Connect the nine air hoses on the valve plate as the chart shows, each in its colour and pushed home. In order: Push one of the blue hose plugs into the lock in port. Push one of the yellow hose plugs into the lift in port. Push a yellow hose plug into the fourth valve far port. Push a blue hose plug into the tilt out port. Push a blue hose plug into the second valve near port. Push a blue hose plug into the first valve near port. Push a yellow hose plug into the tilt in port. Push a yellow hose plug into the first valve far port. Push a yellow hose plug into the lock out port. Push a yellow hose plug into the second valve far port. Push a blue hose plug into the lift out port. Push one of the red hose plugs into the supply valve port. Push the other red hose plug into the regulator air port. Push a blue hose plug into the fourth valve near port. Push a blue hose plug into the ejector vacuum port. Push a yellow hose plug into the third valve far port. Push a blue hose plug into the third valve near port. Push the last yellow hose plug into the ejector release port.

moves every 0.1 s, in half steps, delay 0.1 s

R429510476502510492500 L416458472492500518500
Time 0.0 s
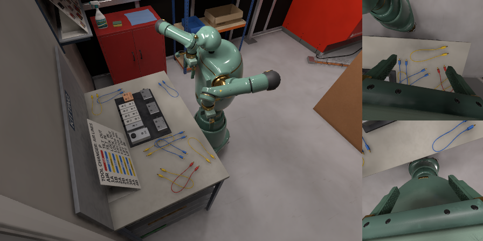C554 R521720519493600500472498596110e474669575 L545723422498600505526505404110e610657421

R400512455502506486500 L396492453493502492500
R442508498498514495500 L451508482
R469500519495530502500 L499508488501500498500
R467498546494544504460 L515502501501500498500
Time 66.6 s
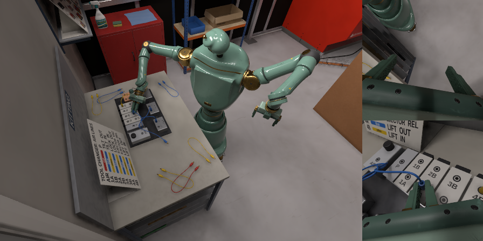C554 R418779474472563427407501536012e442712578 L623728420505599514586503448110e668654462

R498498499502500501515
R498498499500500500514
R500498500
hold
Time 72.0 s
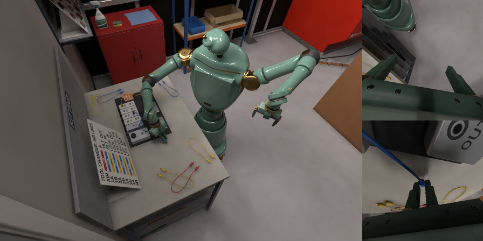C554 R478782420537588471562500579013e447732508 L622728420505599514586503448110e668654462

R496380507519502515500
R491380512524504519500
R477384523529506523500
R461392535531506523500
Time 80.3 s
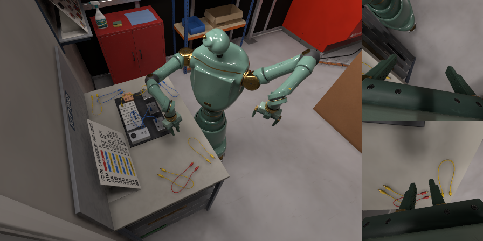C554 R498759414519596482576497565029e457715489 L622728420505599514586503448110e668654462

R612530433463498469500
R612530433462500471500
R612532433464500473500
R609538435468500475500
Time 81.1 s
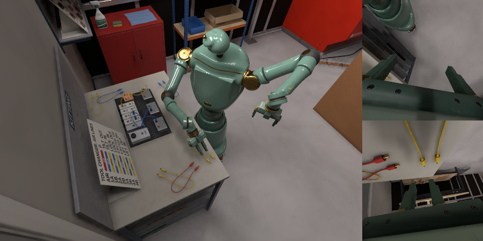C554 R542774388550568446574499567029e481745482 L622728419505599513586503448110e668654462

R522546487
R507526498
R502510501498500499500
hold
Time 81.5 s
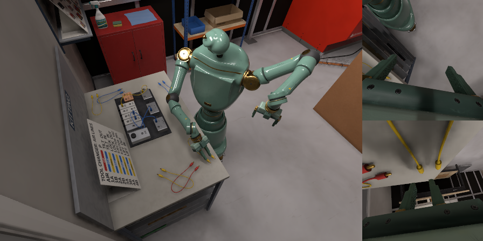C554 R547782386550566444575500567029e489750482 L622728419505599514586503448110e668654462

hold
hold
hold
R499500502
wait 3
R504516501500498500500
R506534500500496500500
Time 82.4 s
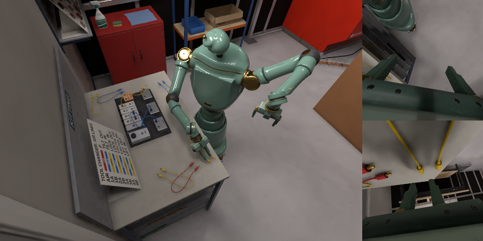C554 R547782386551565444574500567029e489751482 L622728419505599514586503448110e668654462

R504540499500496500500
R500532500
R499522502
R499514502
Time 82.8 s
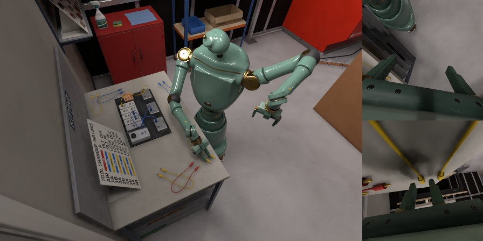C554 R548789385552565445573500569029e491753483 L622728419505599514586503448110e668654462

hold
hold
hold
R500498500500500500472
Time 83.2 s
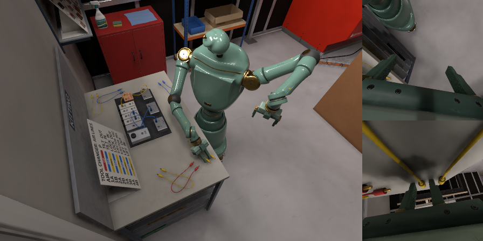C554 R548791386552565445573500568029e492754483 L622728419505599514586503448110e668654462

hold
hold
hold
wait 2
R501478502
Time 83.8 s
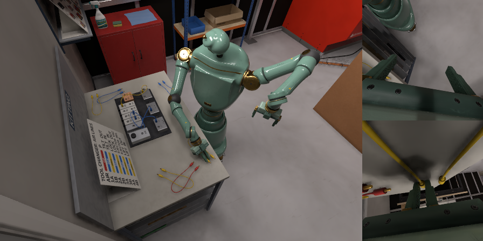C554 R548791385552565445573500568013e492753483 L622728419505599514586503448110e668654462

R498454508
R485436531505504497500
R471432560510508492500
R459440590516514486500
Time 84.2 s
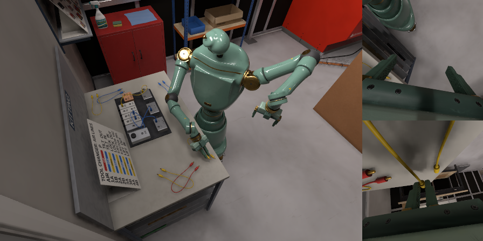C554 R546782390551566445574498567013e487752484 L623728419505599514586503448110e668654462

R452454605520518481500e422520566
R451464609525522478500e430522572
R452468607530526475500e439518570
R451470603535530472500
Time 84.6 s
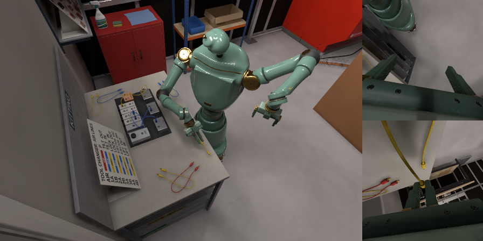C554 R536772411552567447582478553013e471755496 L622728420505599514586503448110e668654462

R452472601537532471500
R451474596540532469500
R451476594540534469500
R450478590540536469500
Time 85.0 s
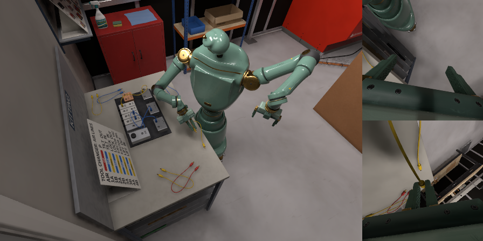C554 R525766431555568452583450524013e460757511 L622728420505599514586503448110e668654462

R451480588541538470500
R449482586543538470500
R449482586543538472500
R448484583543540472500e481496576
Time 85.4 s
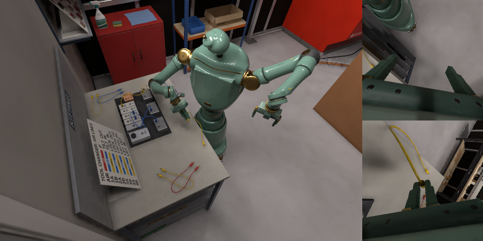C554 R513761451557570457570431480013e452757531 L622728419505599514586503448110e668654462

R448484583545540473500e485494577
R444486582545540473500
R441484579545540473500
R436484574544540475500
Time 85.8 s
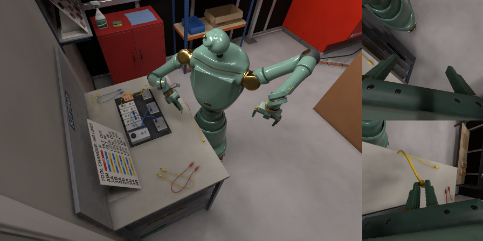C554 R502758468558572462544433441013e449754548 L622728420505599514586503448110e668654462

R431484570544540477500
R422486564544540477500
R416486558544540477500e493462564
R408486549543538479500e492458552
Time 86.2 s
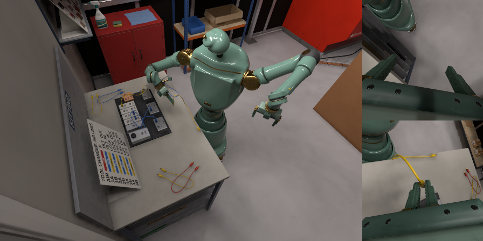C554 R488755480560573467517448416013e447749560 L622728420505599514586503448110e668654462

R402486541543538481500e489452540
R393486533540536482500e484446529
R388488529537534485500e481444518
R383492526535532487500
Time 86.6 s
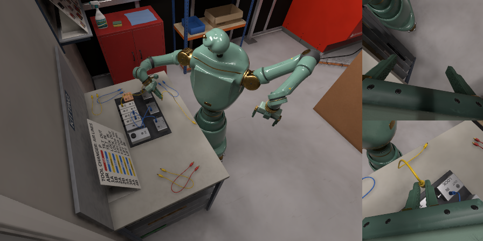C554 R464753488562574473484477404013e444737570 L622728420505599514586503448110e668654462

R383500524530530488500
R406534518525524490500
R435568511518520495500
R465582505513514497500
